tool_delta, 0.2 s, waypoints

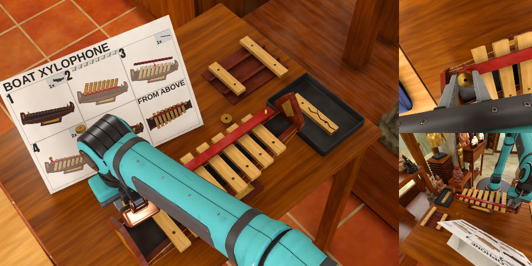R -202 993 512, 0 100 1, 84 0 54, 27. Camera 1140, -4 82 57, 100 5 0

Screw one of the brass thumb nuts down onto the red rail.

R500501507500500500495
